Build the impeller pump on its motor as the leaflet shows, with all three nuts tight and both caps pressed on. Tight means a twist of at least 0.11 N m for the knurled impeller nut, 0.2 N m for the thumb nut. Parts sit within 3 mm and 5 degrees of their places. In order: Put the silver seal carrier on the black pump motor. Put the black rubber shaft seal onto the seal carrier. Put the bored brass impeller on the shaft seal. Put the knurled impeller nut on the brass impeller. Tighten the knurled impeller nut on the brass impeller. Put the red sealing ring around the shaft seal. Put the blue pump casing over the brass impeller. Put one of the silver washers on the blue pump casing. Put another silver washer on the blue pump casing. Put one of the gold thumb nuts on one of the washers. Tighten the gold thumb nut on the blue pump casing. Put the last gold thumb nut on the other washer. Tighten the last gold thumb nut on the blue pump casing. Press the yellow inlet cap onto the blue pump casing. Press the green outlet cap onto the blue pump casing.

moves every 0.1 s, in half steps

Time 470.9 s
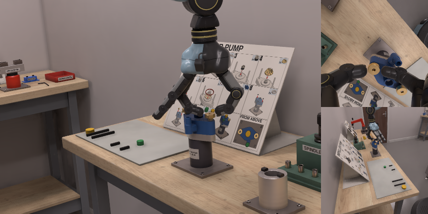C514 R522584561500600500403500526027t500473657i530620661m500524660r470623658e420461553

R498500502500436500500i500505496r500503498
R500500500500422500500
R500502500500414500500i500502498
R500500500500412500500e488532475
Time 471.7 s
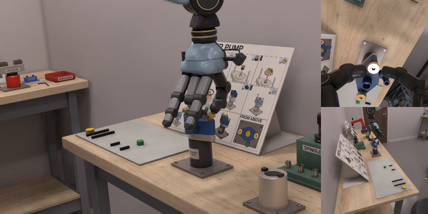C514 R522584561500600500443500418027t500473657i530623659m500524660r470623658e416471545

R500500500500412500500r500502498
R500502500500424500500
R502500500500444500500
R500500500500464500500
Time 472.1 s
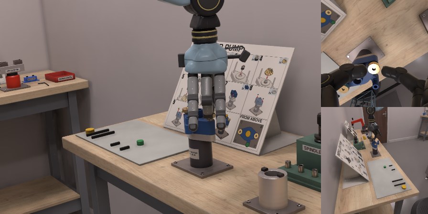C514 R522584561500600500489500401027t500473657i530622659m500524660r470623659e415475543

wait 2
R500500500
hold
Rt500504500i500502498m500497500r500502498
Rt500505500m500495500
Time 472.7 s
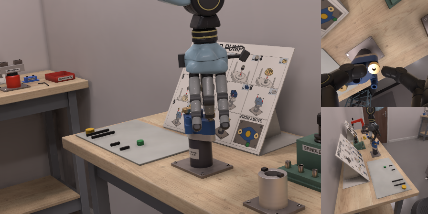C514 R522584561500600500493500400026t500474657i530622659m500523660r470623659e415476543

hold
Rt500504500m500495500
Rt500499500m500498499
Rt500501499i500501499m500496498r500500499
R500500500500512500500t500502499i500499501m500495498r500499501
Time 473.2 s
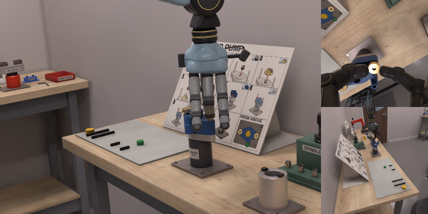C514 R522584561500600500492500400019t500477658i530621660m500519660r470621660e415476543

R500500500500536500500t500503499i500499501r500498501
R500500500500560500500i500499501e507476513
R500500500500576500500t500503499r500499500
R500500500500584500500i500499501r500495503
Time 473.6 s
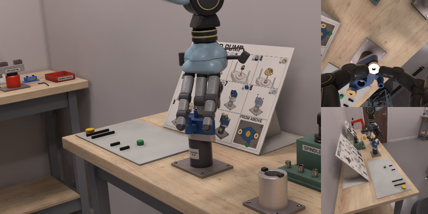C514 R522584561500600500455500411017t500477657i530620662m500518659r470618662e416472545

R498502500500588500500t500503499m500496499r500495504
R500502500500588500500
R500502500500588500500
R500502500500586500500
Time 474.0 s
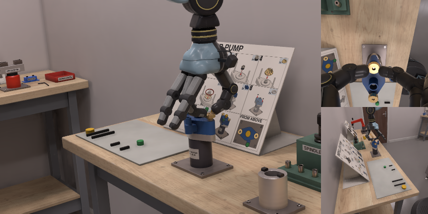C514 R522584561500600500410501456017t500477657i530619662m500518659r470614665e417467548

R500502500500586500500
R500502498500588500500
R500502498500580502500
R500504498500562502500e510482521
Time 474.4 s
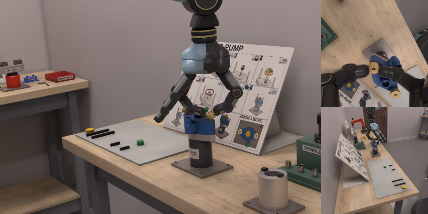C514 R522584561500600500401500516017t500477658i530619662m500518660r470614666e419462552

R500504498500540500500
R500502498500518500500
hold
R500504498500500500500
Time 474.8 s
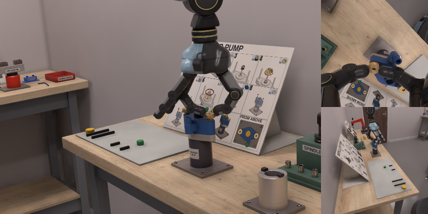C514 R522584561500600500406500535017t500478657i530619662m500518660r470614666e420461554

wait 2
Rt500502499m500498499
Rt500501500m500499500
Rt500499500m500501500
hold
Rt500498500m500501500
Rt500498500m500502500
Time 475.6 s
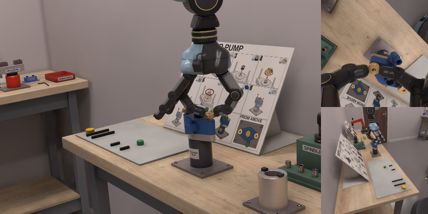C514 R522584561500600500406500535019t500477657i530619662m500519659r470614666e420461554

Rt500495500m500504500
Rm500504500
Rt500498500i500501499r500503498
Ri500503497m500502501r500507495
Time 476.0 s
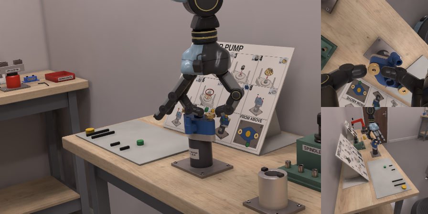C514 R522585561500600500406500535027t500473657i530618662m500523659r470615665e420461554

R500498500500490500500i500505496r500508494
R498498500500468500500t500501501r500507494
R498500500500444500500
R500500500500426500500i500505496
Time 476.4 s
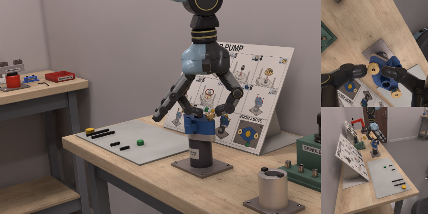C514 R522584561500600500400500506027t500474658i530622660m500524660r470623658e419462552

R500500500500416500500r500502498
R500500502500414500500e488532475
R500500500500414500500
R500500500500414500500
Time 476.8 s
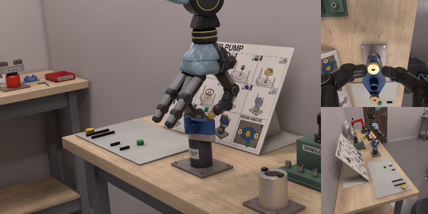C514 R522584561500600500416500446027t500474658i530625657m500524660r470625657e417468547

R500500502500412500500
R498502500500412500500
R500500500500414500500
R502500500500418500500
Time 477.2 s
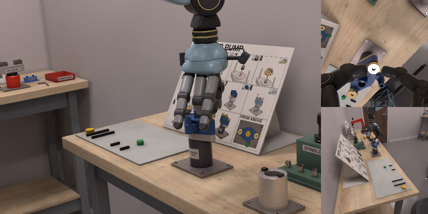C514 R522584561500600500465500406026t500474658i530625657m500524660r470625657e416473544

R500500502500434500500
R500500500500456500500
R498498498500478500500
R498500500
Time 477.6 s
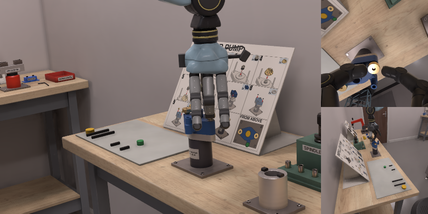C514 R522584561500600500493500400026t500474658i530625657m500524660r470625657e415475543

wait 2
Rt500502500m500498500
Rt500505500m500495500
hold
Rt500504500m500495500
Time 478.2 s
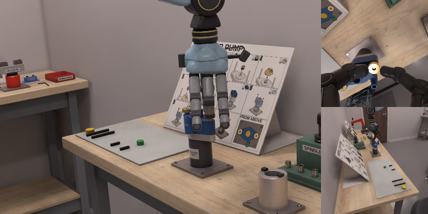C514 R522584561500600500493500400020t500477658i530625657m500520660r470625657e415475543

Rt500500499i500499501m500498499
Rt500501498i500496503m500496497r500496504
R500500500500506500500t500503498i500495505m500494497r500494505
R500500500500526500500i500494505m500495498r500493506
R500500500500550500500i500493505
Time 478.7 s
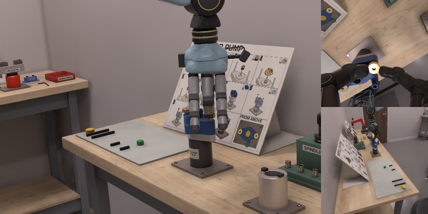C514 R522584561500600500485500401018t500477658i530620661m500519659r470619662e415475543

R500500500500572500500i500496503r500495503e508472515
R500500500500582500500i500496503
R500500500500586500500r500497502
R500502500500588500500
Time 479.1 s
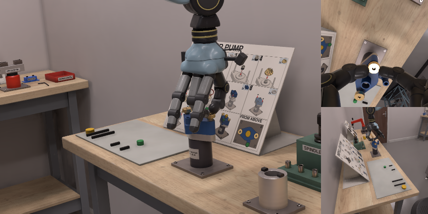C514 R522584561500600501434500425017t500477658i530614665m500518659r470614665e417470546

R500502500500588500500
R500502500500588500500
R500502500500588500500
R500502498500586500500
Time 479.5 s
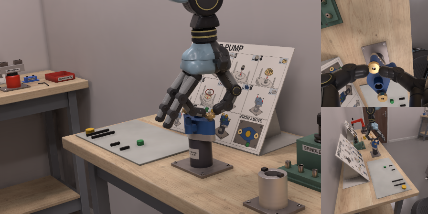C514 R522584561500600501402501480017t500477657i530614666m500518659r470614666e418465550

R500502498500584500500
R500502498498570502500
R500502498500550502500
R500502498500526500500
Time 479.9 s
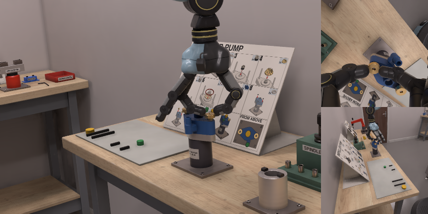C514 R522584561500600500405500531017t500478657i530614666m500518659r470614666e420461553

hold
hold
Rt500502499m500497499
R498502498500500500500t500501500m500499500
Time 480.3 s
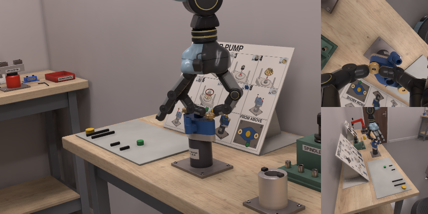C514 R522584561501600500406500535017t500478657i530614666m500518659r470614666e420461554

Rt500499500m500501500
hold
Rt500499500
Rt500498500m500502500
R500500500t500496500m500503500
Rt500496500m500503500
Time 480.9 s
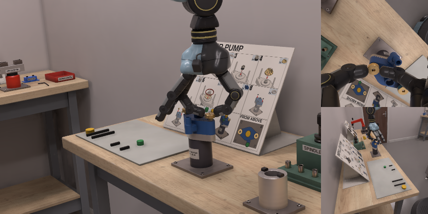C514 R522584561500600500406500535022t500475657i530614666m500520659r470614666e420461554

Ri500502499m500503500r500502499
Rt500500501i500506495r500506495
R500500500500496500500i500508494m500502501r500508494
R500500500500478500500i500507494r500507494
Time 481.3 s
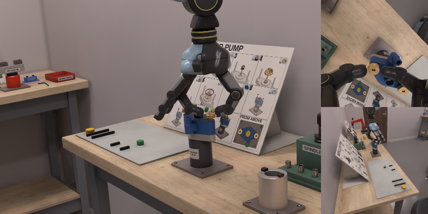C514 R522584561500600500406500534026t500473658i530619662m500523659r470619662e420461553

R500500500500454500500i500505495r500505496
R500500500500432500500i500503497
R500500500500418500500r500502498
R500500502500414500500
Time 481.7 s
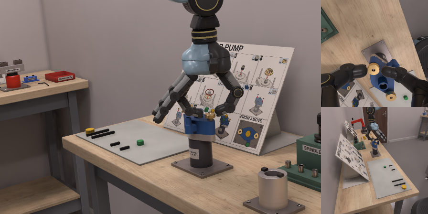C514 R522584561500600500401500489027t500474658i530624657m500524660r470624658e419464550

R498500500500414500500e488530477
R498500500500414500500
R500500500500412500500
R502498500500412500500
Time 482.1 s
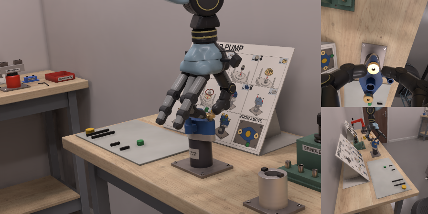C514 R522584561500600500427500432027t500474658i530624657m500524660r470624657e416470546

R498500502500414500500
R500500500500414500500
R500500500500428500500
R500500500500446500500
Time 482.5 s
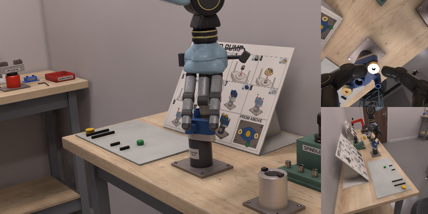C514 R522584561500600500479500402027t500474658i530624657m500524660r470624657e415475543

R498500500500470500500
R498500500500488500500
hold
hold
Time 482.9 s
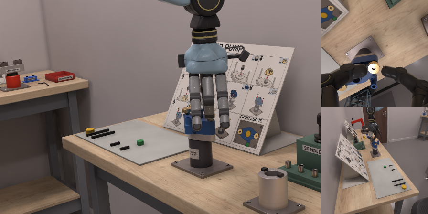C514 R522584561500600500493500400027t500474658i530624657m500524660r470624657e415475543

Rt500501500m500499500
Rt500504500m500496500
Rt500505500m500495500
Rm500495500
Rt500499500m500499500
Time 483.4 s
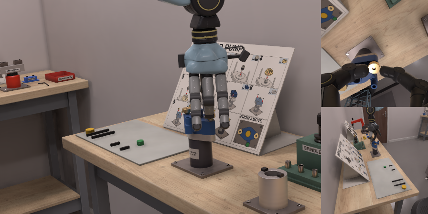C514 R522584561500600500493500400019t500477659i530624657m500520660r470624657e415475543

Rt500501498i500498502m500496497r500498502
Ri500495504r500495504
R500500500500518500500t500503498i500494505m500495498r500494505
R500500502500542500500i500494505m500496499r500494505
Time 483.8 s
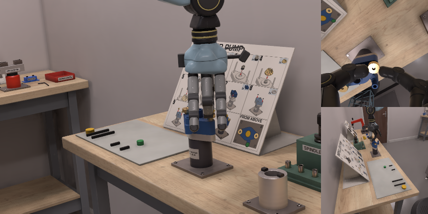C514 R522584561500600500484500401018t500477657i530619661m500518659r470620661e415475543

R500500500500564500500i500495504r500495504e507474513
R500500500500580500500i500495504r500495504
R500500500500586500500t500503499
R500502500500588500500r500497502
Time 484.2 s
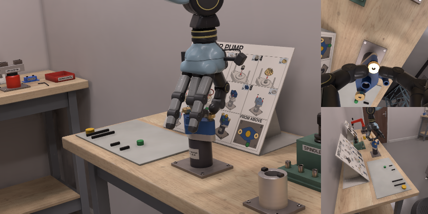C514 R522584561500600500433500426018t500477657i530614665m500518659r470614665e416470546

R500502500500588500500t500504499i500497502m500496499r500497502
R500502500500586500500t500505498i500496503m500495498r500496503
R500502498500586500500i500495503m500494498r500496503
R500502498500588500500t500506498i500495503m500493498r500495503
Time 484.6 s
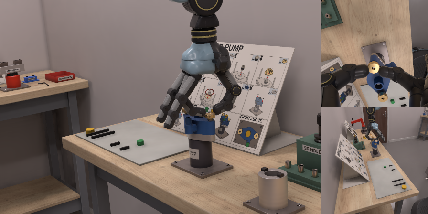C514 R522584562500600501402501481017t500477657i530609669m500518659r470610668e418465549

R500502498500588500500
R500502496500576500500t500507497i500496503m500491496r500495503
R500504496500558502500i500495503r500495503
R500504496500536502500t500508496i500495503m500489495r500495503
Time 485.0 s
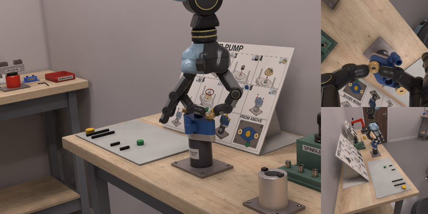C514 R522584562500600501405500531017t500477658i530604672m500518659r470604672e420461553

R500504496500516500500t500509496i500496502m500488495r500495503
Ri500496502r500495502
Ri500495502m500487494r500495502
Ri500495502r500496502
Rt500505498i500499500m500493497r500500501
Rt500499500i500503499m500499500r500503499
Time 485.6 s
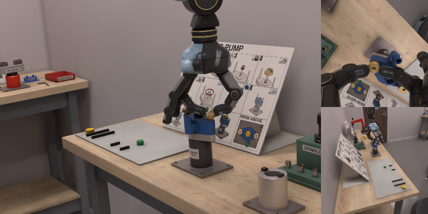C514 R522584562501600500406500535017t500478658i530598675m500518660r470598675e420461554

Rm500501500
Rr500501499
Rt500498500m500502500
Rt500498500
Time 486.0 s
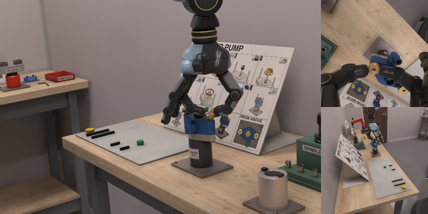C514 R522584561501600500406500535020t500476658i530601674m500520659r470599674e420461554

Rt500495500m500504500
Rm500505500
Rt500498500i500503498m500503500r500504498
Ri500513492r500514492
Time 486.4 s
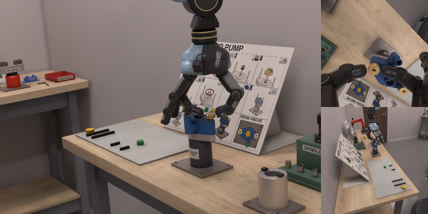C514 R522585561501600500406500535028t500473658i530603673m500524659r470602673e420461553

R500498500500486500500t500501500i500516490r500516490
R500500500500462500500i500516489r500516489
R500500500500440500500i500511491m500500501r500512491
R498500500500424500500i500507494r500508493
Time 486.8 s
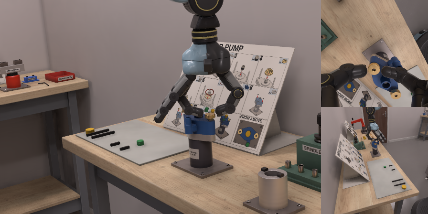C514 R522584561500600500400500503027t500473658i530621660m500524660r470622660e419463552

R498500500500416500500r500504496
R500500500500414500500i500503498r500502498
R500500500500414500500r500505496e490530479
R500500502500412500500
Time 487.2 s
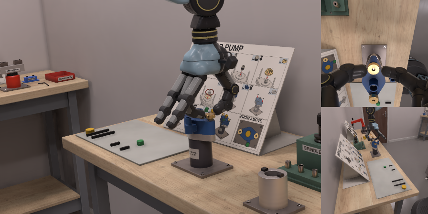C514 R522585561500600500418500443027t500473658i530624658m500524660r470623659e417468547

R500500500500412500500
R500500500500414500500r500501499
R500500500500414500500i500502498
R500500502500420500500
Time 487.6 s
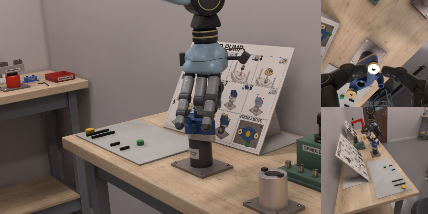C514 R522584561500600500468500405027t500473658i530623659m500524660r470625657e416473544

R500500500500438500500
R500500500500460500500
R498500500500482500500
hold
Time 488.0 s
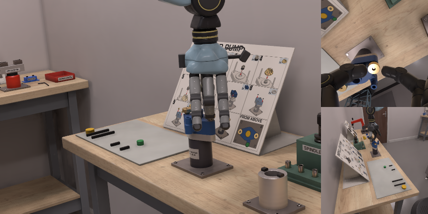C514 R522584561500600500493500400027t500473658i530623659m500524660r470625657e415475543

Ri500503497
R500500500
Rt500503501i500502498m500497500
Rt500505501m500495500
Rt500505500m500495500
Rt500504500m500495500
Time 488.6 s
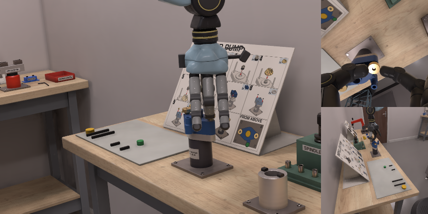C514 R522584561500600500492500400020t500477658i530622660m500520660r470625657e415475543

Rt500500499m500498499
Rt500501498i500500499m500496497r500497503
R500500500500508500500t500503498i500499501m500494497r500495504
R500500500500532500500i500499501m500495498r500495504
R500498502500556500500r500496503e505478512
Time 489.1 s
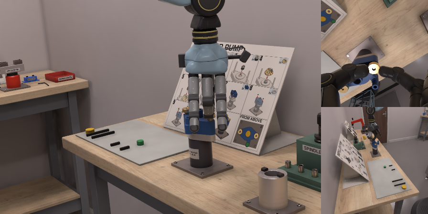C514 R522584561500600500483500402018t500477658i530619662m500518660r470620661e415475543

R500500502500574500500i500499500r500495504
R500500502500582500500i500499501r500495504
R500502500500586500500i500499501e508472519
R500502500500588500500i500497502r500497502
